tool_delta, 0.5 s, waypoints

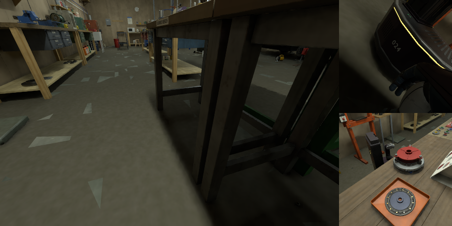R 437 571 -51, 1 100 1, -95 1 -30, 29, tips 12 18 104, 20 60 106, 5 60 105, -8 34 56, -18 33 50. Base. Head 5 30. Camera 771, 0 50 87, 100 0 0

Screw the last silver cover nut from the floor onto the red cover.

R500500500500500500501t500500500i500500500m500501501r500500500l500500499 B540497504 E499500
